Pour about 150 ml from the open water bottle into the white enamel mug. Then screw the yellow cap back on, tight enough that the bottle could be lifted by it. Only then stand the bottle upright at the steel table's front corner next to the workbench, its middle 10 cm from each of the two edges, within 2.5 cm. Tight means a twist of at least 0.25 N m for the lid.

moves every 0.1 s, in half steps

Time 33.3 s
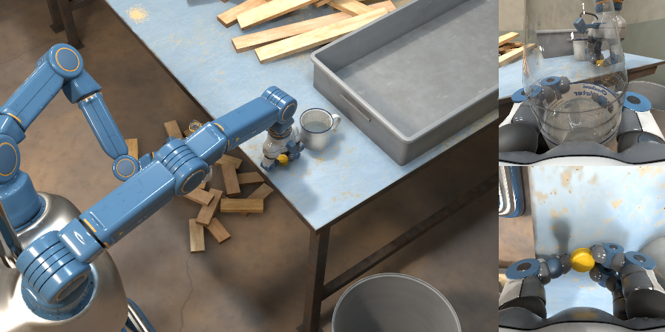C551 R514874562506600506573491568022t500477607i516521610m484521609e456812505 L466873567597500523523500403023t500523613i515477616m485477616e373825599

R492462492
R487450489
R487450489
R489462490
R492476494
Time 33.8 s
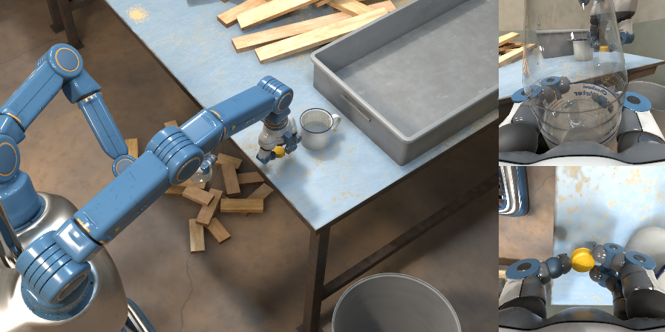C551 R512863560507600506573491568022t500477607i516521610m484521609e455797502 L466873566597500523523500403023t500523613i515477616m485477616e373825599

Ri498497498m502497498
hold
hold
hold
R498494499500490500500
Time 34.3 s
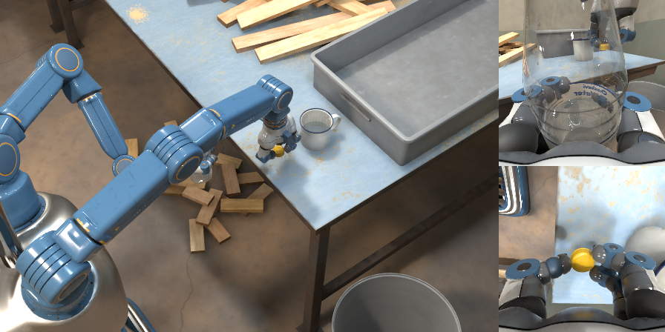C551 R511862559506600506573491568022t500477607i516521609m484521609e455796501 L466873566597500523523500403023t500523613i515477616m485477616e373825599

R493488498500476500500
R485476498502456501500
R481466497502436501500
R476460496502424500500
R475458498502418500500
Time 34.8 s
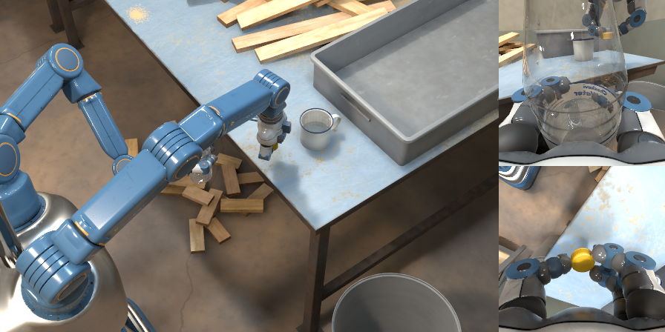C551 R507854559502600510525490596022t500477607i516521609m484521609e455789497 L466873566597500523523500403023t500523613i515477616m485477616e373825599

R474458496502416501500
R472458497502416501500
R472458497502416500500
R472456497502414501500
R474458496502414501500
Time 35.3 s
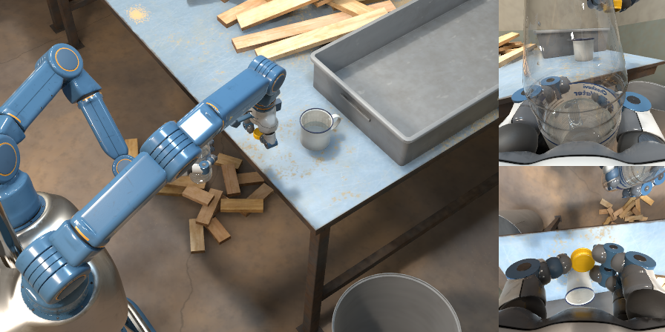C551 R500844558494599510454488588022t500477607i516521609m484521609e455784493 L466873567597500523523500403023t500523613i515477616m485477616e373825599

R471460499502416501500
R459466502502416500500
R444470508502416500500
R431476513500416500500i497497498m503497498
R422480517500416500500
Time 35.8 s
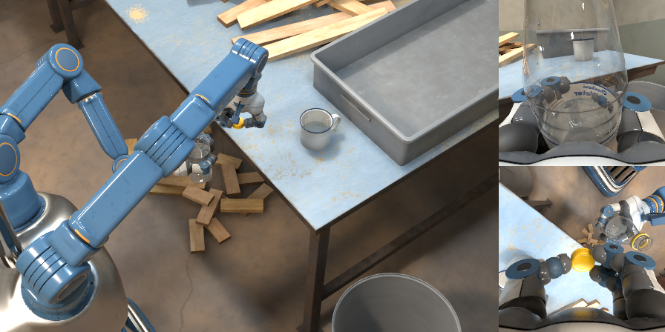C551 R485834560487599503403487518022t500477607i516521609m485521609e452780492 L466873566597500523523500403023t500523613i515477616m485477616e373825599

R418486518500418500500
R419488516500422500500
R427496514498432500500
R437506511498444500500
R448516507500454502500
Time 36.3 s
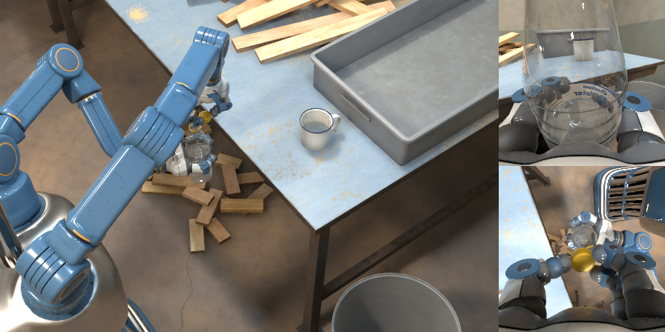C551 R465834565488599494412487455022t500477607i516521609m485521609e447775495 L466873567597500523523500403023t500523613i515477616m485477616e373825599

R456518505500464502500
R470514503500476500500
R480508503500484500500
R492504500
hold
